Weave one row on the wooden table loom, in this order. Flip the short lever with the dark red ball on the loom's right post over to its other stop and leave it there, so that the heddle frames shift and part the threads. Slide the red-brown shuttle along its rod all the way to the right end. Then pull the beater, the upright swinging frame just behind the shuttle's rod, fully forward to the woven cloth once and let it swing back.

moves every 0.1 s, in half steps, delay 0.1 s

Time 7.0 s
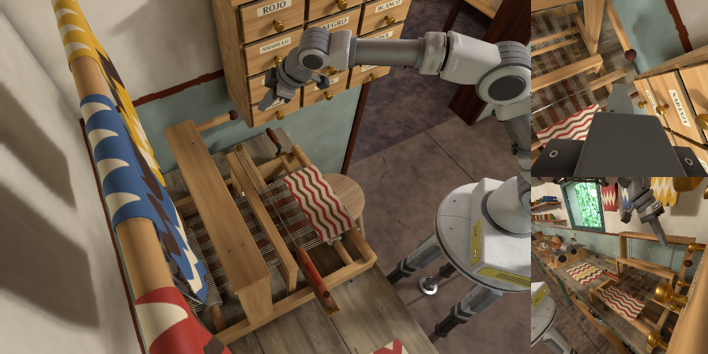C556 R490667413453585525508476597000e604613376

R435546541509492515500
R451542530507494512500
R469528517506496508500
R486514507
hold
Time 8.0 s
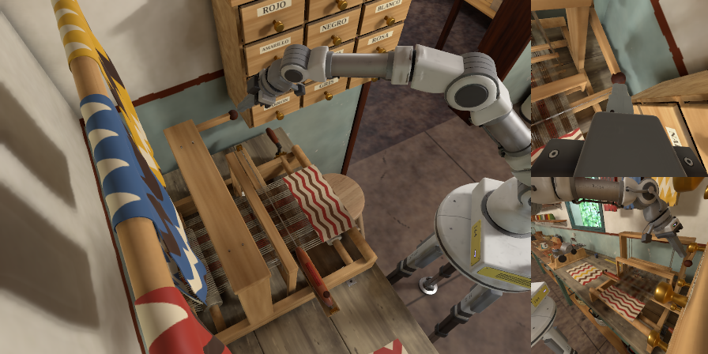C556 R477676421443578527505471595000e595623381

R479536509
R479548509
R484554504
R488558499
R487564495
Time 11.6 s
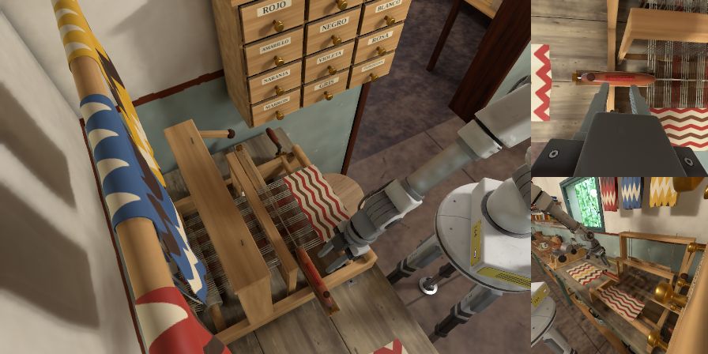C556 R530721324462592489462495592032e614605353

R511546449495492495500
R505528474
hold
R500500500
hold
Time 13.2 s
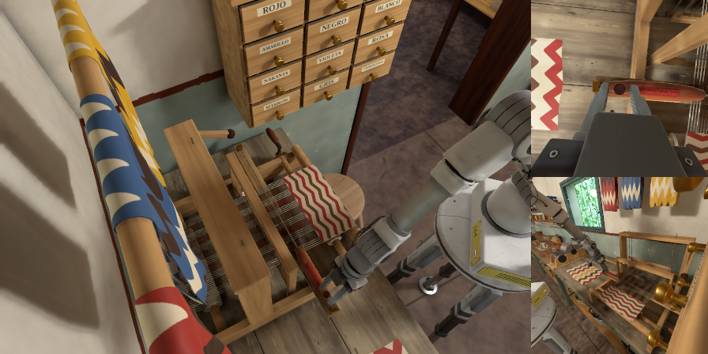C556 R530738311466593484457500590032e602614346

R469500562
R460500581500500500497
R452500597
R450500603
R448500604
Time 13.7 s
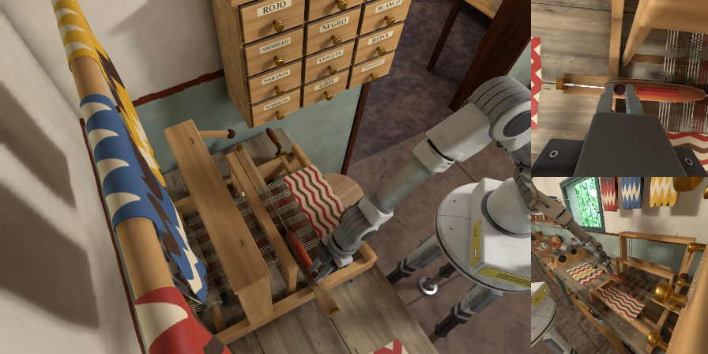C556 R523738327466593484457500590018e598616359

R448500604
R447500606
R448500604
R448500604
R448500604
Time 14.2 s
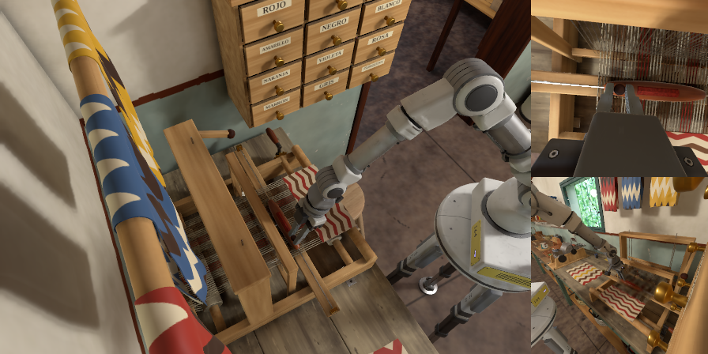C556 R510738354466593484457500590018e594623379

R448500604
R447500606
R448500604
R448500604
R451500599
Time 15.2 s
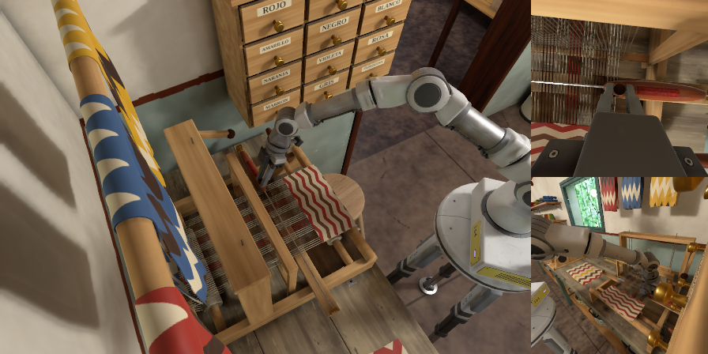C556 R487738401466593484457500590018e587647402

hold
hold
R498498506501502502514
R500492506
R507476504
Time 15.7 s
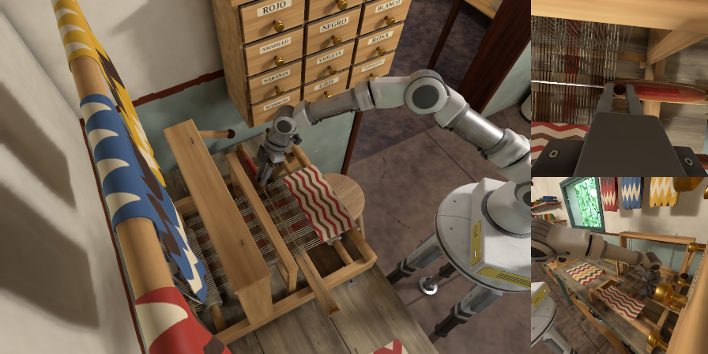C556 R487738401467593483456501590020e587648402

R513458497
R516430488e523456498
R515408475
R512394464
R509390459
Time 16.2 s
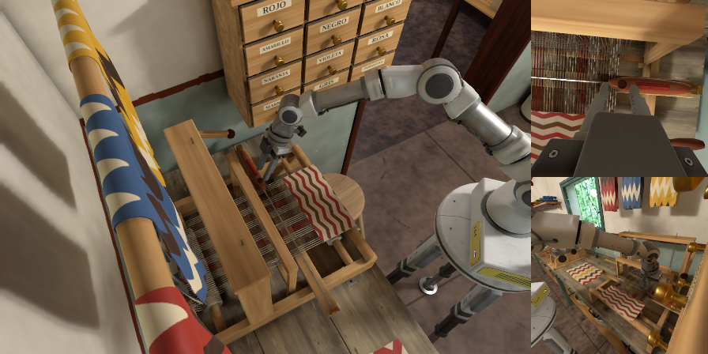C556 R490725400466592484457500590032e592639401

R501396451
R489408441
R472436426
R459466421
R451496419
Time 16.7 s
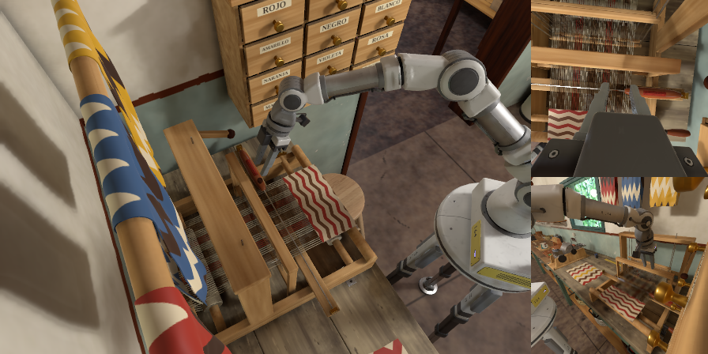C556 R488701386466592484457500590032e594629392

R449514427
R456536445
R465550466
R478554482500500500500
R485548488
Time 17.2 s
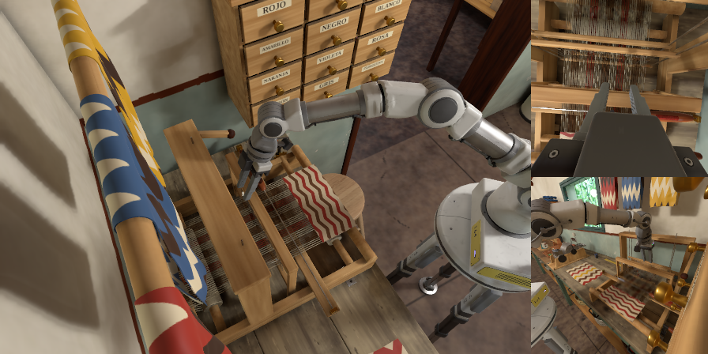C556 R477705371466593484457500590032e584639382

R491530496
hold
hold
hold
hold
R516504508
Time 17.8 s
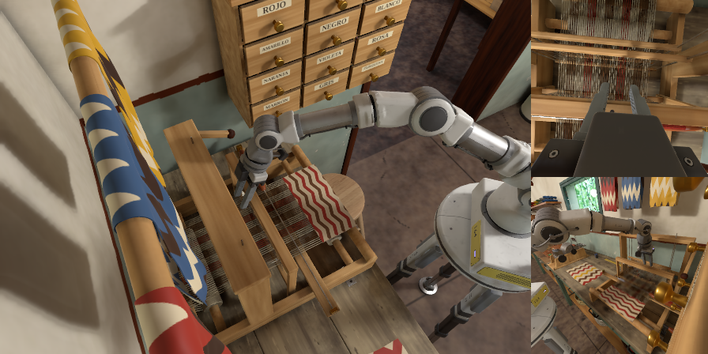C556 R475712369466593484457500590032e581642381

R535506517
R555506527
R568506534
R575512538
R577516539
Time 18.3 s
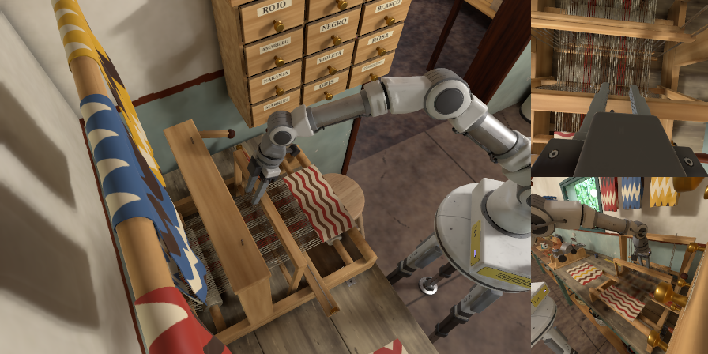C556 R484713374466593484457500590032e589633387

R577524537
R573528536
R568532532e541478533
R558534530
R548530523
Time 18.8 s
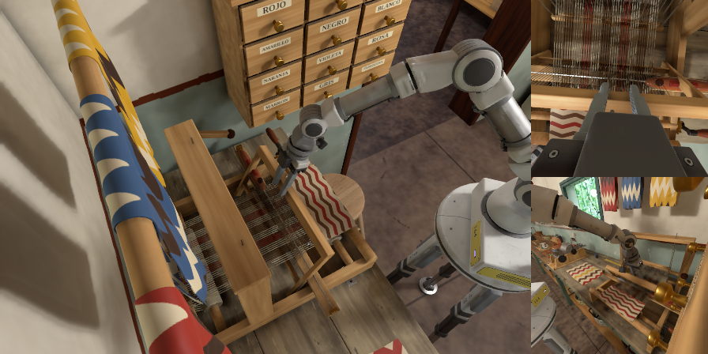C556 R503719383466592484457500590032e602623395

R531522514
R516512508
hold
hold
R505482503501500498540
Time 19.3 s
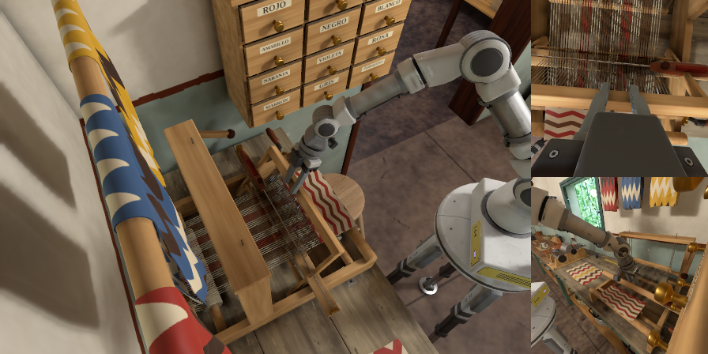C556 R509723386465592483457500590032e606622398

R507458504501500498540
R512430503501500498540
R520420503501500498540
R532414504500500500540
R543416503500500500529
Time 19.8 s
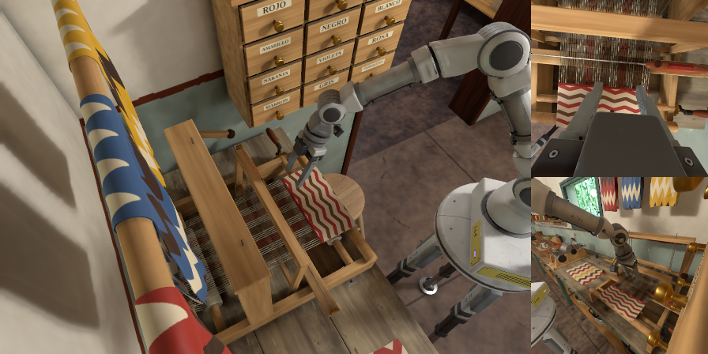C556 R513710387466593484457500590059e611616396

R547418504
R545422503
R536438503
R526454503
R514478502
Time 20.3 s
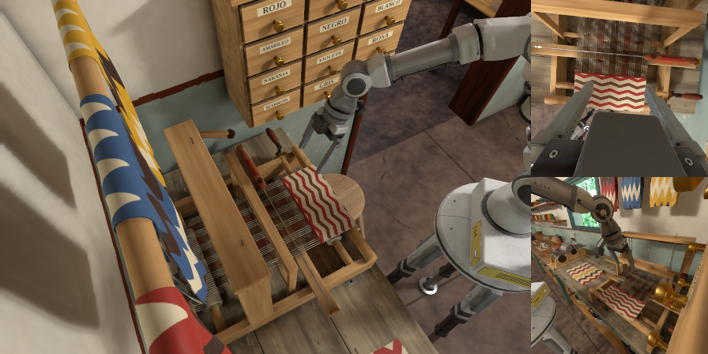C556 R524691388466593484457500590080e625606390

hold
R500500500
hold
hold
hold
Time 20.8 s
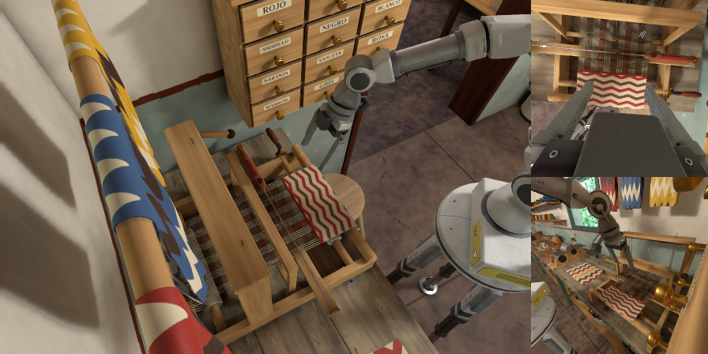C556 R525689388466593484457500590080e628605389

hold
hold
hold
hold
hold
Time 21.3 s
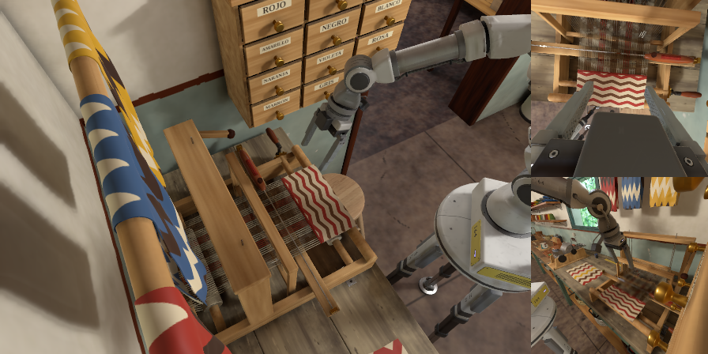C556 R525689388466593484457500590080e627605389

done
